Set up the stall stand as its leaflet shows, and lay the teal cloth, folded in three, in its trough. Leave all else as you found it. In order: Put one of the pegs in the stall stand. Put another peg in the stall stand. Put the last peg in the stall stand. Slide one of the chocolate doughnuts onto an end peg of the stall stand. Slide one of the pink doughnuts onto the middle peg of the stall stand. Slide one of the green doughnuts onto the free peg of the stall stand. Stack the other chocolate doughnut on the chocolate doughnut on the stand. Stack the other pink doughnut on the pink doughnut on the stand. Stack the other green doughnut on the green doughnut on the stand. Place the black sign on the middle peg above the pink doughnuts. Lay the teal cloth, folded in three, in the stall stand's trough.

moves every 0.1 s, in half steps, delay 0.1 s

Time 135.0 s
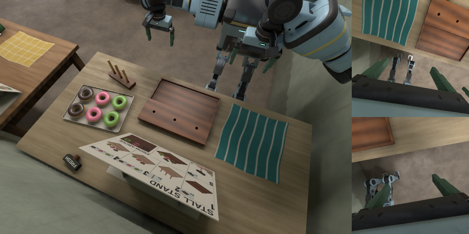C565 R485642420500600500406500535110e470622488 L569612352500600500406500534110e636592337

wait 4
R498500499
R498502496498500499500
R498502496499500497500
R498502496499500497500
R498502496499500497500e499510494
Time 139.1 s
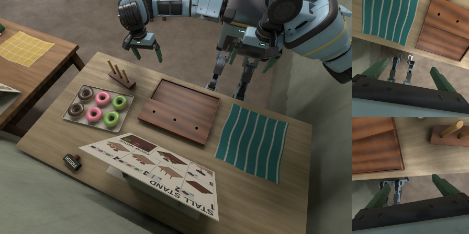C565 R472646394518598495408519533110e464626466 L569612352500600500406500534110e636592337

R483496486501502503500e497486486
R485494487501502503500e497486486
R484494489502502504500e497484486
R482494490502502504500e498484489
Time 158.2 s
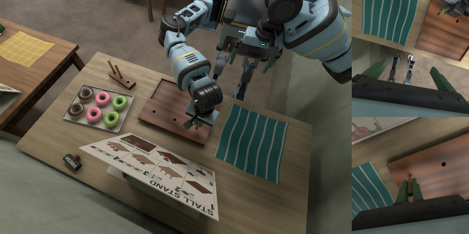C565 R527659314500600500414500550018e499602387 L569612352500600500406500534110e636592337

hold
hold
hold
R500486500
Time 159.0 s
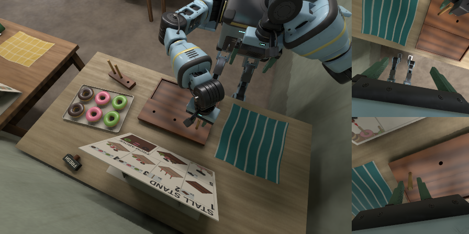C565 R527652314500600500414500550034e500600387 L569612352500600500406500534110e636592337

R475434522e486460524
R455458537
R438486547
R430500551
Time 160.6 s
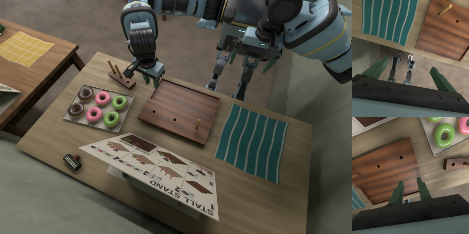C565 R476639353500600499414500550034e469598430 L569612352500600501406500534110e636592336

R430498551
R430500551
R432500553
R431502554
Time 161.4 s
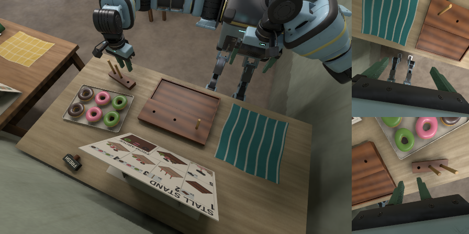C565 R446640377500600500414500550034e464604450 L569612352500600500406500534110e636592337

R433508548
R447534538
R466560525
R484570513
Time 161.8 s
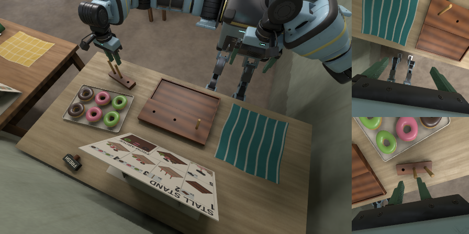C565 R432643387500600500414500550034e463606455 L569612352500600500406500534110e636592337

R495566507
R501552503
R502536501
R501518498
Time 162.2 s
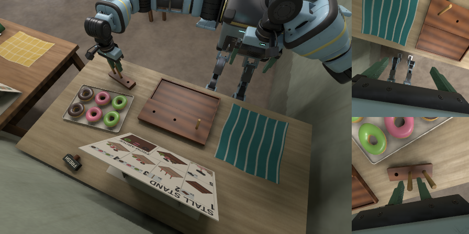C565 R430657389500600500414500550034e463611459 L569612352500600500406500534110e636592337

R500506500
hold
hold
R500500500500500500466
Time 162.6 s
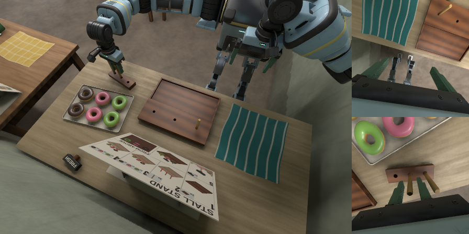C565 R430659389500600500414500550034e463612459 L569612352500600500406500534110e636592337

hold
hold
hold
hold
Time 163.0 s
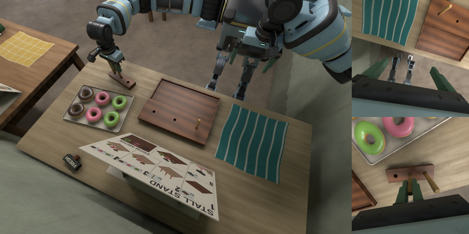C565 R430659389500600500414500550011e463612459 L569612352500600500406500534110e636592337

hold
R500486500
R500470500
R501454498
R505446493e502480490
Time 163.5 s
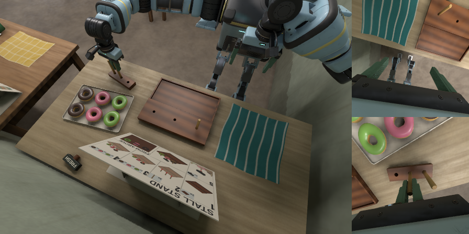C565 R430655389500600500414500550011e463611459 L569612352500600500406500534110e636592337

R520450482e501476481
R537462467e502480477
R551480455
R556496451
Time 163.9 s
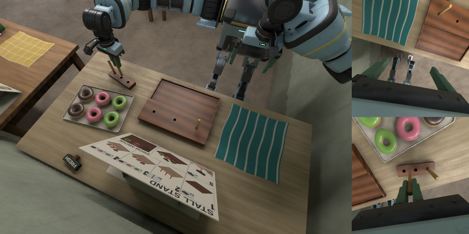C565 R435645384499600500414500550011e463607455 L569612352500600500406500534110e636592337

R557500449
R558498448
R558500448
R558500448e507482461
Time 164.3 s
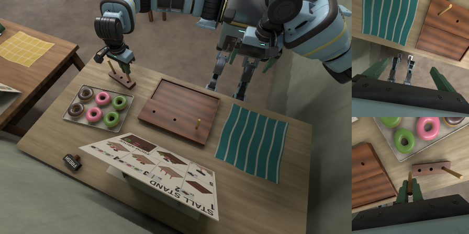C565 R448645373499600500414499550011e464605448 L569612352500600500406500534110e636592337

R557500449
R556498451
R557502452
R560502452
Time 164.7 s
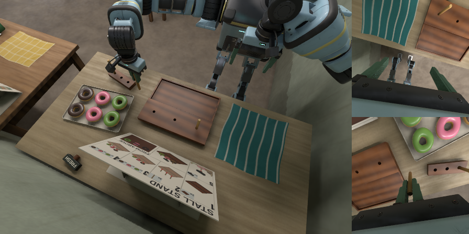C565 R461645361500600500414500550011e465602439 L569612352500600500406500534110e636592337

R560502452
R559502451
R557498449e520486450
R555496448e524482448
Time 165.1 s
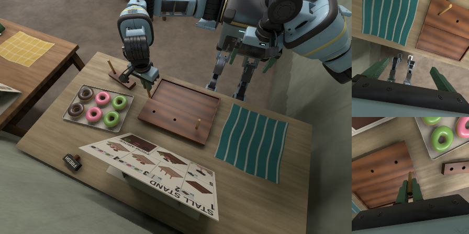C565 R475645349500600500414500550011e470599426 L569612352500600500406500534110e636592337

R555496448
R555500448
R557502449
R559502451
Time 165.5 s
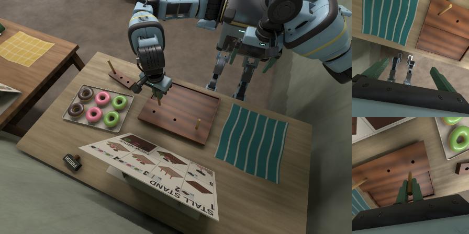C565 R486645339500600500414500550011e474598417 L569612352500600500406500534110e636592337

R559498451
R555502453e537492450
R546516459e532498457
R534528468e523510467
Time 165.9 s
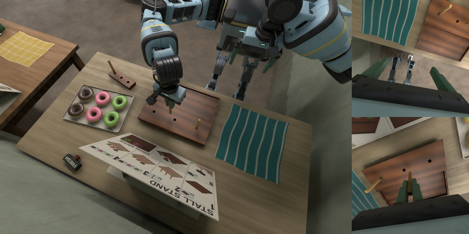C565 R499645328500600500414499550011e482597405 L569612352500600500406500534110e636592337

R517534483e510514482
R505530493
R501516498
hold
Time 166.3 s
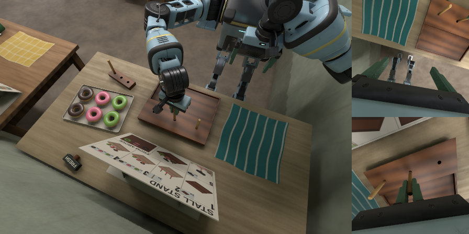C565 R502652325500600500414500550011e485599401 L569612352500600500406500534110e636592337

hold
R499502502
R501504503
R502508501
R502510501
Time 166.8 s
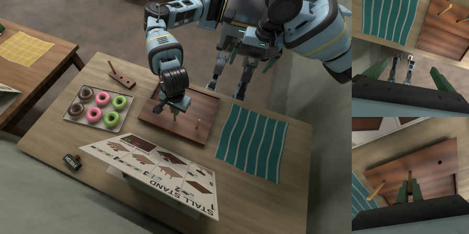C565 R502652325500600500414500550011e484600401 L569612352500600500406500534110e636592337

R502512501
R500514500
R500514500
R500514500
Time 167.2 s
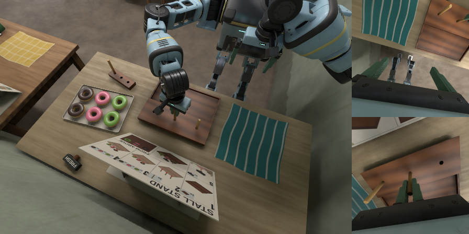C565 R502655325500600500414500550011e484601401 L569612352500600500406500534110e636592336

R500514500
R500514500
R500512500
R500510500
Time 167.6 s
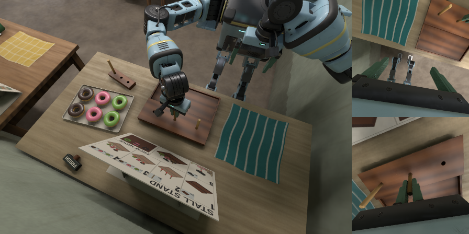C565 R502658325500600500414500550011e484602401 L569612352500600500406500534110e636592337

R500508500
R500510500
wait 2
R500506500
R500504500501500498523
hold
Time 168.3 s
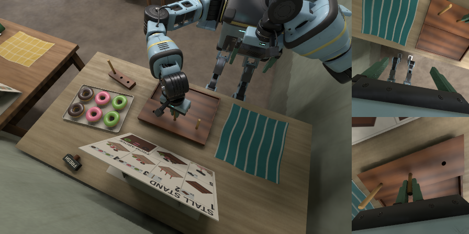C565 R502658325499600500414500550011e483603401 L569612352500600500406500534110e636592336

R500502500500500500500
hold
hold
hold
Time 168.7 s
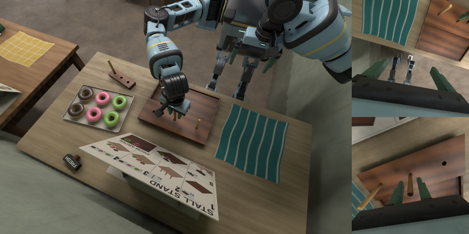C565 R502659325500600500414500550034e483603401 L569612352500600500406500534110e636592336

R500484500
R500464500
R501446498e508472498
R501436503e509464501
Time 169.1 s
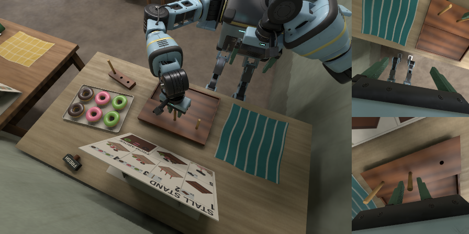C565 R502654325500600500414500550034e484602401 L569612352500600500406500534110e636592337

R488430514
R472436527
R452460542
R436486553
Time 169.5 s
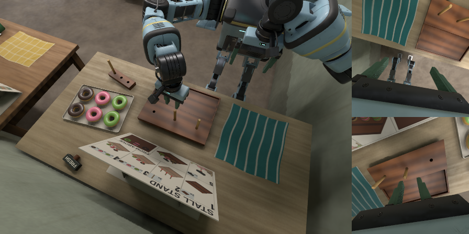C565 R498640329500600500414500550034e483595404 L569612352500600500406500534110e636592336

R431496557
R432498560e463502560
R432500560e467504562
R432500560e470508562
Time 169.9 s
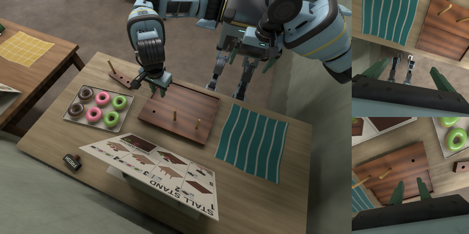C565 R483639342500600500414500550034e475596417 L569612352500600501406500534110e636592336

R430502559e473510559
R430500559
R433500558
R434500557
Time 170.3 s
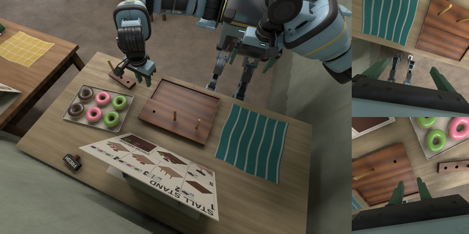C565 R468639355500600500414500550034e468598430 L569612352500600501406500534110e636592336

R434502557
R433502558
R431500557e491508548
R433500558e494506544
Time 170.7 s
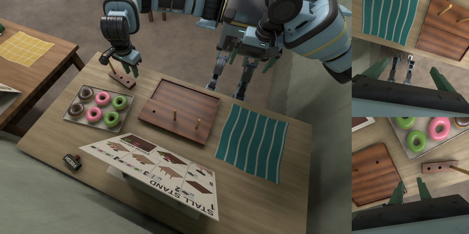C565 R453639368500600500414500550034e465602442 L569612352500600500406500534110e636592337

R436498558e494510540
R436500558e495514535
R433498558e498510535
R430500559e498508528
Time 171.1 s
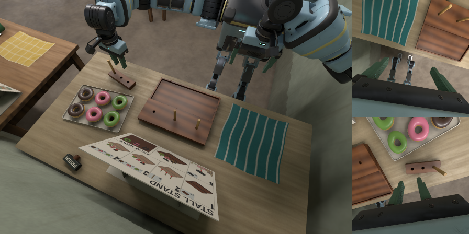C565 R437639383500600500414500550034e464604452 L569612352500600500406500534110e636592336

R432500560e499508526
R436508558
R446534546
R461560531
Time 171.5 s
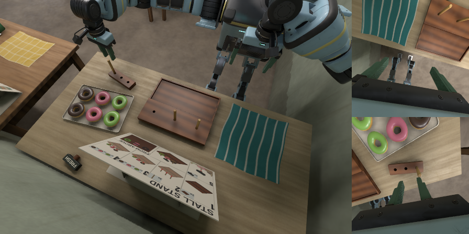C565 R424640394500600500414500550034e463606457 L569612352500600500406500534110e636592336

R480570515
R494568505
R500554500
R498538499
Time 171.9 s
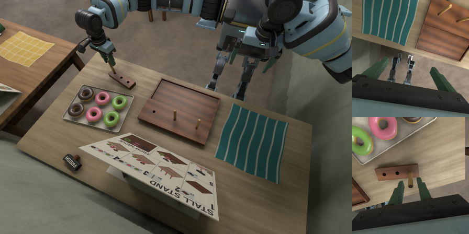C565 R420655397500600500414500550034e463610460 L569612352500600500406500534110e636592337

R498520499
R500508500
hold
hold
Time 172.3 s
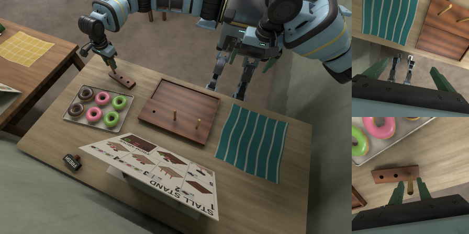C565 R420659397500600500414500550034e463612461 L569612352500600500406500534110e636592337

R500498500500500500466
hold
hold
hold
hold
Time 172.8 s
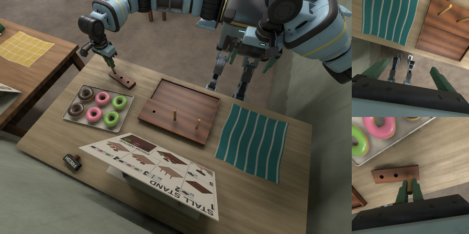C565 R420659397500600500414500550011e463612461 L569612352500600500406500534110e636592337

hold
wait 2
R500488500
R500474500
R501458498
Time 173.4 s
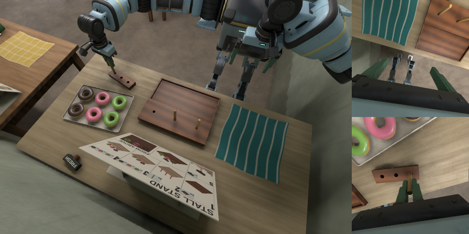C565 R420657397500600500414500550011e463612461 L569612352500600500406500534110e636592337

R505448496
R517450483e502480487
R530460467e502474480
R541476455e502480477
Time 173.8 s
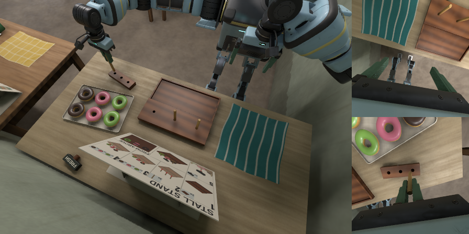C565 R423647394500600500414500550011e463609459 L569612352500600500406500534110e636592337

R547492450e502490477
R551500448
R551502448
R551502448
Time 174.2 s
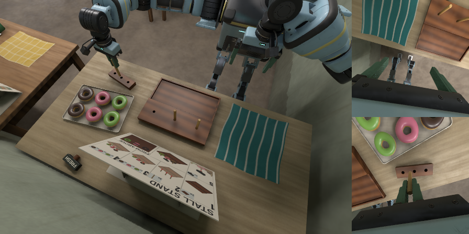C565 R433645383500600500414500550011e463606453 L569612352500600500406500534110e636592337

R549500446
R549498446
R551498448
R552498449
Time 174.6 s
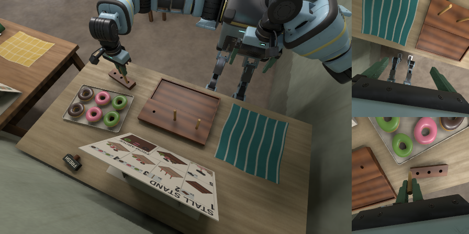C565 R444645371500600500414500550011e464604446 L569612352500600500406500534110e636592337

R551498448
R549500446e511484459
R548500445
R550498445
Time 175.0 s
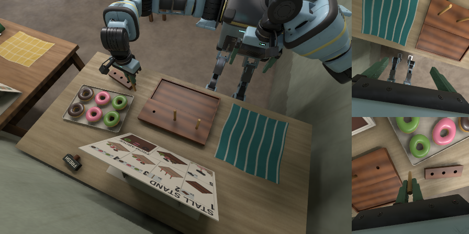C565 R455644360500600500414500550011e466602437 L569612352500600500406500534110e636592337

R551500448
R551502448
R551502448
R551502448
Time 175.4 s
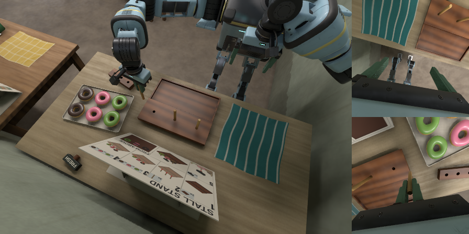C565 R466644348500600500414500550011e469600426 L569612352500600500406500534110e636592337

R550502449e525488454
R540514460
R529526472
R514532483
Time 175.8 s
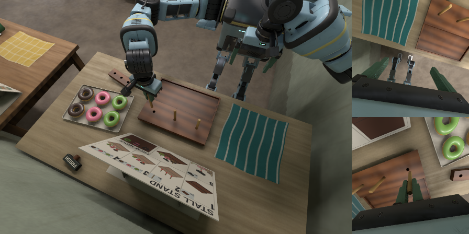C565 R476647338500600500414500550011e474599416 L569612352500600500406500534110e636592337

R505528493
R498516499
hold
R500500500
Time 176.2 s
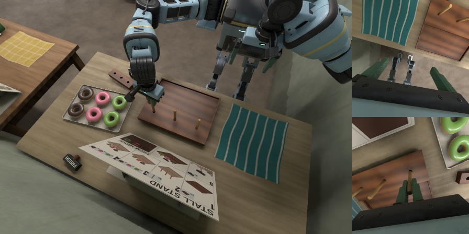C565 R477652336500600500414500550011e475601414 L569612352500600500406500534110e636592337

hold
hold
R497502501
R497504501
R497508501
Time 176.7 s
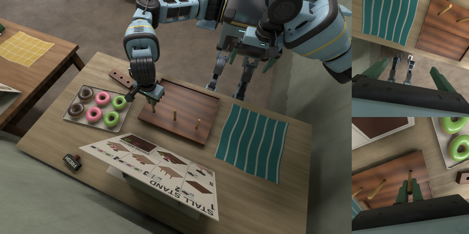C565 R477652336500600500414500550011e475601414 L569612352500600500406500534110e636592337

R499510502
R500512500
R500514500
R500514500
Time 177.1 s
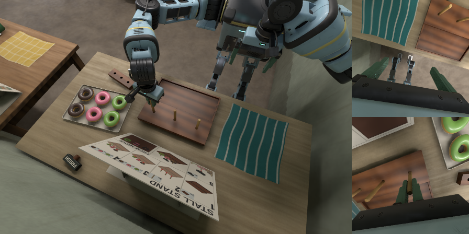C565 R477654337500600500414500550011e474602414 L569612352500600500406500534110e636592336

R499514502
R500512500
R500512500
R500512500
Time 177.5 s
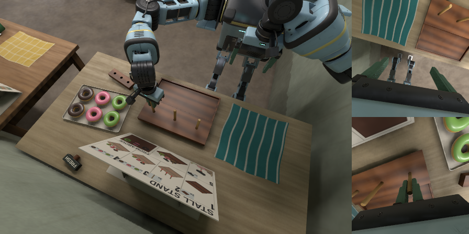C565 R477657337500600500414500550011e474603414 L569612352500600500406500534110e636592337

R500512500
R500508500
R499510502
hold
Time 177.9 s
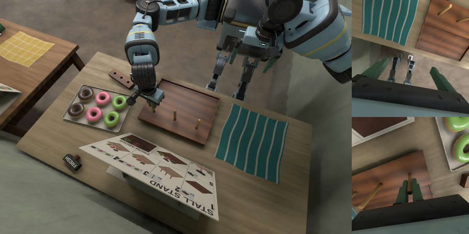C565 R477658337500600500414500550011e474604414 L569612352500600500406500534110e636592337

hold
R498508499
R498504499502500501523
hold
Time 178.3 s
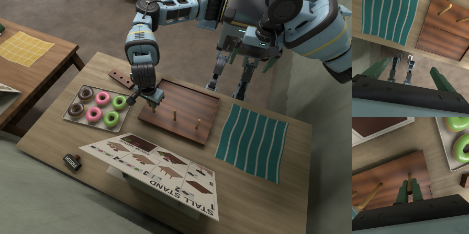C565 R477658337500600500414500550011e474604414 L569612352500600500406500534110e636592336

R499502502500500500500
hold
R500500500
hold
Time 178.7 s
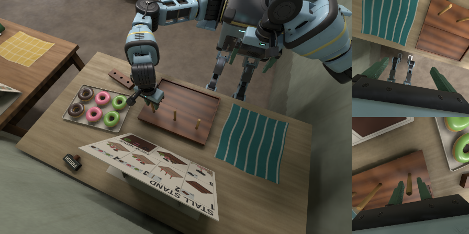C565 R477659337500600500414500550034e474604414 L569612352500600500406500534110e636592336

hold
hold
R500486500500500500504 L510502500e512498496
R503472499500500500503 L523504499e529490493
R503458499 L537506499e543486491
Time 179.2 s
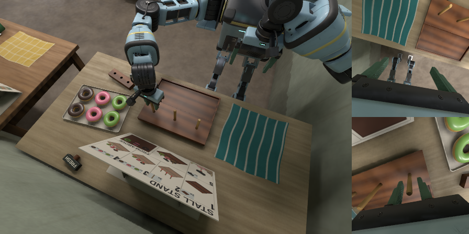C565 R476658337500600500414500550038e474604414 L570612352500600500406500534110e637592336

R500446500500500500504 L546508497e553484490
R496440502499502502500 L553510498e566478492
R490440508496504502511 L559512499e574470498
R473458525491510506500e485480539 L559514499e577470502
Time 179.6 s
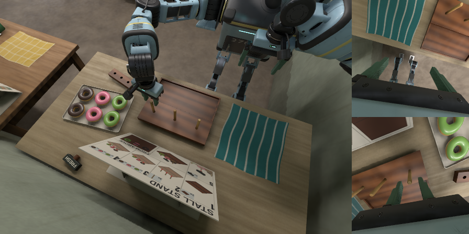C565 R476647337499600500414499551041e475600414 L579614352500600500406500534110e648588334

R457480541488516511509e473490564 L559512499e568484501
R449496550485520511500e469502573 L559512499e563498497
R447504548485520511508 L560514498
R446506546485520511500 L560514498
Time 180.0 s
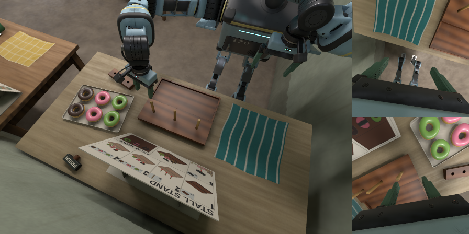C565 R468641345492599491420499560059e470597426 L592617352500600500406499534110e664584334

R444510542486520513508 L560512501
R443516541486518513500 L560512501
R443520541488518514507 L560512501
R443524541488518514500 L559512499
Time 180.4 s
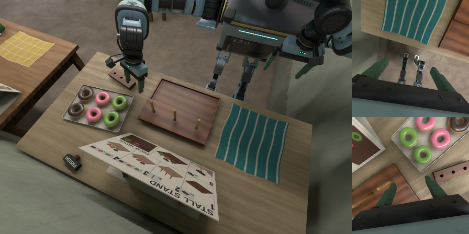C565 R456643354481597482430499571075e465602441 L606620351499600500406499534110e677588334

R444528539488518514506 L560512498e561514511
R445532537490518515500 L560512498e563514514
R446534536490518515505 L560512498e559516517
R447532534491516513500 L557510498e556518517
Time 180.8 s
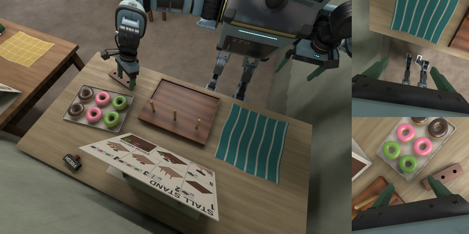C565 R444649363468592477440499580088e463607452 L619623351500600500406500535110e690591336

R517488497502500501503 L513500499501500503500e498502499 B500500500
B500501500
L509500497499500502500
L511500498 B500501499
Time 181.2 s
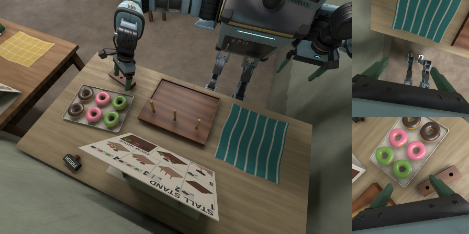C565 R439652365465591477444499583096e463608454 L620624352501600500407501536110e693592336

hold
L509502497 B500500500
L504502498502500501500
L499502502
